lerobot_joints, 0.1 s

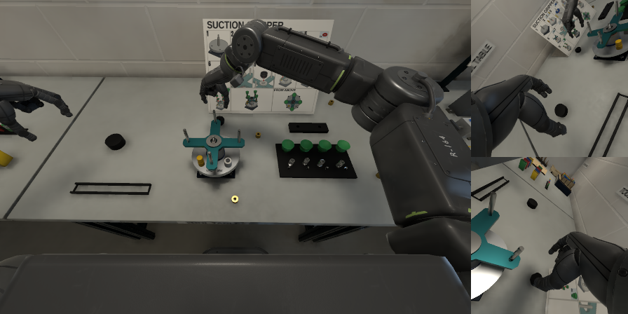R joints 87 18 -82 82 92 -60 -9, 546 63 139, -1 0 -100, 32 95 0, 36, tips 13 7 105, 13 73 106, 5 37 62, -8 34 55, -18 33 50. L joints 125 103 -99 121 100 -79 -4, 381 400 222, 0 0 -100, -91 42 0, 64, tips 12 -1 105, 20 -78 105, 5 -78 105, -9 -34 56, -18 -33 50. Torso joints 686. Base. Head 0 57. Camera 123 2 493, 54 0 -84, 0 -100 0
{"right_j1.pos": 87.2, "right_j2.pos": 18.4, "right_j3.pos": -82.2, "right_j4.pos": 82.1, "right_j5.pos": 92.3, "right_j6.pos": -60.0, "right_j7.pos": -9.2, "right_grip.pos": 44, "right_thumb_x.pos": 12.8, "right_thumb_y.pos": 6.7, "right_thumb_z.pos": 104.5, "right_index_x.pos": 12.5, "right_index_y.pos": 72.6, "right_index_z.pos": 105.7, "right_middle_x.pos": 5.4, "right_middle_y.pos": 37.0, "right_middle_z.pos": 62.3, "right_ring_x.pos": -8.0, "right_ring_y.pos": 34.0, "right_ring_z.pos": 55.0, "right_little_x.pos": -17.7, "right_little_y.pos": 32.9, "right_little_z.pos": 49.6, "left_j1.pos": 125.5, "left_j2.pos": 102.6, "left_j3.pos": -99.1, "left_j4.pos": 121.1, "left_j5.pos": 99.7, "left_j6.pos": -78.7, "left_j7.pos": -3.9, "left_grip.pos": 79, "left_thumb_x.pos": 12.4, "left_thumb_y.pos": -1.2, "left_thumb_z.pos": 104.6, "left_index_x.pos": 19.5, "left_index_y.pos": -77.9, "left_index_z.pos": 105.3, "left_middle_x.pos": 4.9, "left_middle_y.pos": -77.8, "left_middle_z.pos": 105.4, "left_ring_x.pos": -8.6, "left_ring_y.pos": -34.1, "left_ring_z.pos": 55.5, "left_little_x.pos": -18.0, "left_little_y.pos": -32.6, "left_little_z.pos": 49.9, "t1.pos": 686.4, "forward.pos": 0.0, "left.pos": 0.0, "turn_left.pos": 0.0, "pan.pos": 0.1, "tilt.pos": 57.2}

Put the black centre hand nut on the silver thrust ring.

{"right_j1.pos": 80.9, "right_j2.pos": 13.4, "right_j3.pos": -82.4, "right_j4.pos": 67.9, "right_j5.pos": 93.9, "right_j6.pos": -57.3, "right_j7.pos": -24.1, "right_grip.pos": 43, "right_thumb_x.pos": 12.9, "right_thumb_y.pos": 6.3, "right_thumb_z.pos": 104.7, "right_index_x.pos": 12.5, "right_index_y.pos": 71.7, "right_index_z.pos": 105.6, "right_middle_x.pos": 5.4, "right_middle_y.pos": 37.0, "right_middle_z.pos": 63.1, "right_ring_x.pos": -8.0, "right_ring_y.pos": 34.0, "right_ring_z.pos": 54.4, "right_little_x.pos": -17.4, "right_little_y.pos": 32.5, "right_little_z.pos": 49.2, "left_j1.pos": 125.5, "left_j2.pos": 102.5, "left_j3.pos": -99.1, "left_j4.pos": 121.0, "left_j5.pos": 99.8, "left_j6.pos": -78.8, "left_j7.pos": -3.9, "left_grip.pos": 80, "left_thumb_x.pos": 12.4, "left_thumb_y.pos": -0.8, "left_thumb_z.pos": 104.6, "left_index_x.pos": 19.5, "left_index_y.pos": -78.3, "left_index_z.pos": 105.3, "left_middle_x.pos": 4.9, "left_middle_y.pos": -77.6, "left_middle_z.pos": 105.4, "left_ring_x.pos": -8.6, "left_ring_y.pos": -34.1, "left_ring_z.pos": 55.6, "left_little_x.pos": -17.8, "left_little_y.pos": -32.5, "left_little_z.pos": 49.9, "t1.pos": 685.9, "forward.pos": 0.1, "left.pos": -0.1, "turn_left.pos": 0.0, "pan.pos": 0.0, "tilt.pos": 57.2}
